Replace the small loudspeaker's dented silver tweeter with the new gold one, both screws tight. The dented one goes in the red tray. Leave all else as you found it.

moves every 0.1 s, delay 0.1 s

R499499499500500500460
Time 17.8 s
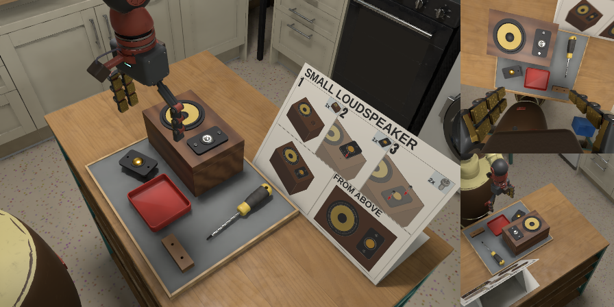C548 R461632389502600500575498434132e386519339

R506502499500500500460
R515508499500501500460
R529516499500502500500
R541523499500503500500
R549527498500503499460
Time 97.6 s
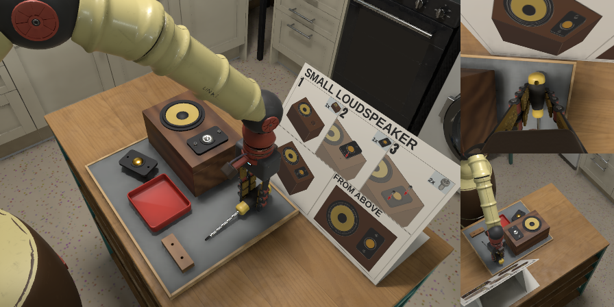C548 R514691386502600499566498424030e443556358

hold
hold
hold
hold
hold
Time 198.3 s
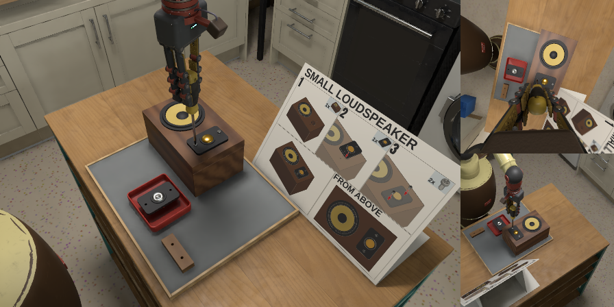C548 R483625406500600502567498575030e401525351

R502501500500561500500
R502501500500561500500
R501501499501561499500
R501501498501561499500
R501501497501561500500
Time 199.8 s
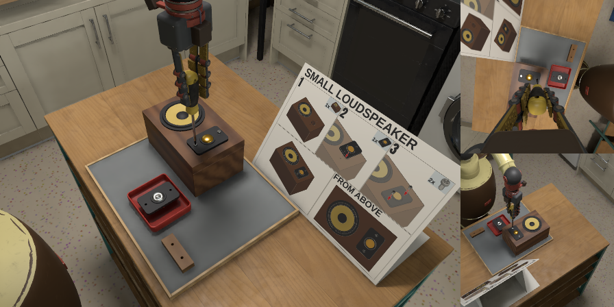C548 R481625410499600497428498431030e402525351

R497501498500561499500
R497500498500557499500
R498496498501537499500
R499492498500511499500
R500492499500479500500
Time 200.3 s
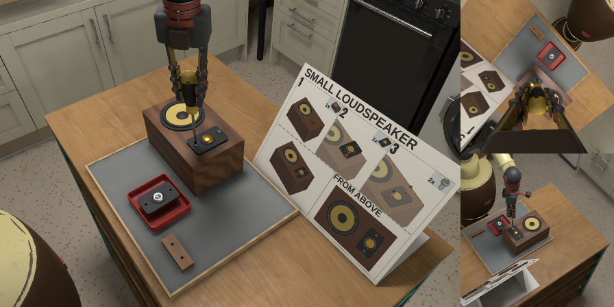C548 R483625410498600499402498518030e401524350

R501495499500455500500
R502498500500443500500
R502498500500441500500
R501498500500441500500
R501498500500440500500
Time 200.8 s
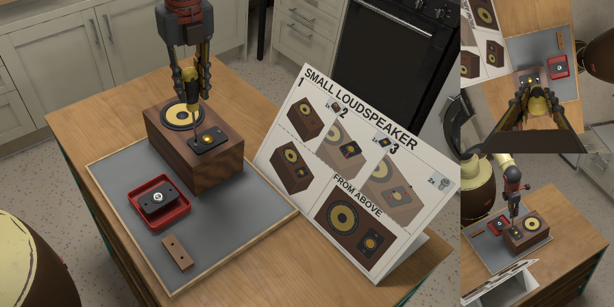C548 R482624410499600498415498448030e401524350

R501498501500440500500
R500498502500441500500
R500499502500441500500
R499498502500440500500
R498498502500440500500
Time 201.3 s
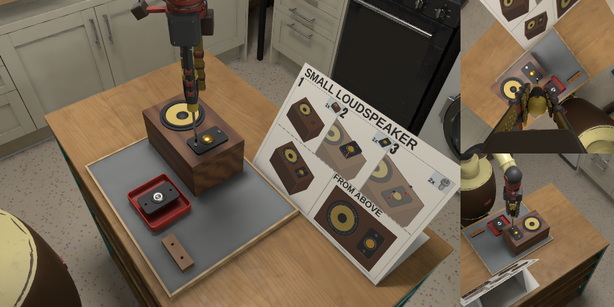C548 R480624409502600498504498400030e402524351

R498498501500440500500
R497498501500441500500
R497498500500441500500
R496498500500440500500
R496499500500440500500
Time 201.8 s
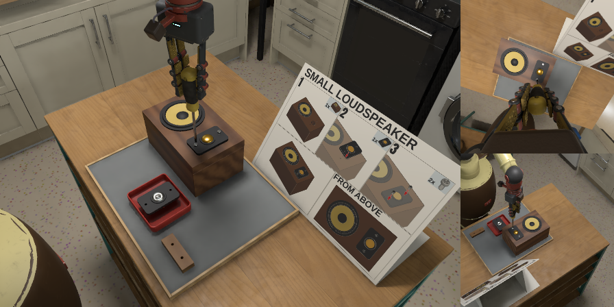C548 R481623406502600500590498456030e401524351

R497499499500441500500
R497500499500441500500
R497500498500440500500
R497500497500440500500
R498499496500441500500
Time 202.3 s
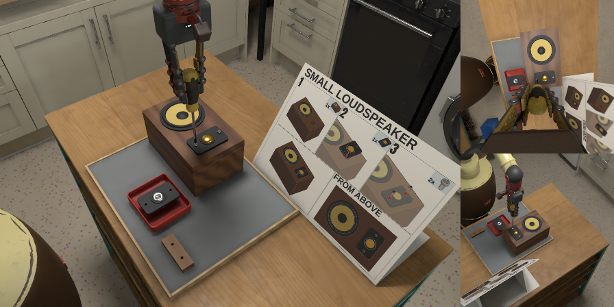C548 R483624406501600502581498558030e401524351

R498499496500445500500
R499502497500464500500
R499504498500485500500
R500503499
hold
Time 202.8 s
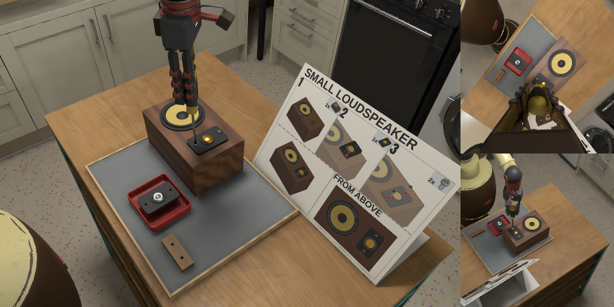C548 R484625406499600502520498598030e401524350

hold
R500501500500522500500
R500501501500543500500
R500501501500553500500
R500501501500553500500
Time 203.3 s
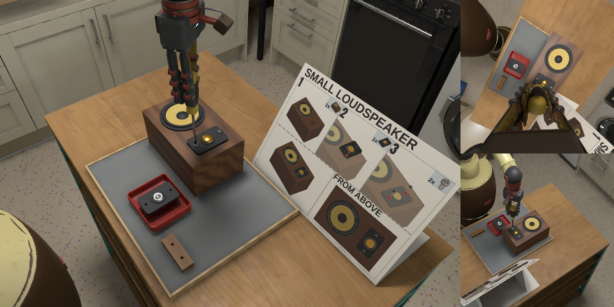C548 R484625406499600502547499588030e401525351

R500501500500544500500
R500502500500535500500
R500502500501529500500
R500501500501528500500
R500502499501528500500
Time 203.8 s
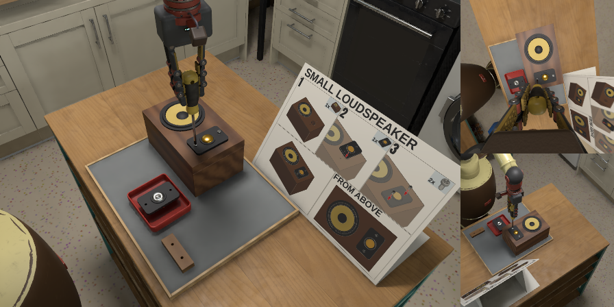C548 R482625406501600501594499535030e402525351

R500502500501528500500
R500502499500528500500
R500502499500528500500
R500502499501529500500
R500502499501529500500
